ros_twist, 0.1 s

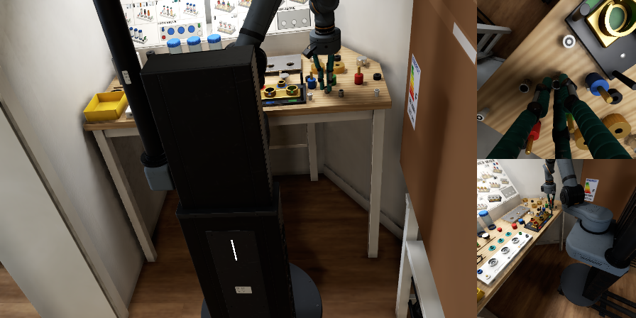R 479 -275 849, 0 0 -100, -1 100 0, 16. Base. Camera -928 -236 1632, 78 18 -60, 11 -98 -15

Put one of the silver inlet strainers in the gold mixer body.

twist: {linear: {x: -0.004, y: 0.002, z: 0.065}, angular: {x: 0.00, y: 0.00, z: 0.00}}
gripper: {position: 0.011}
cmd_vel: {linear: {x: 0.000, y: 0.000}, angular: {z: 0.00}}
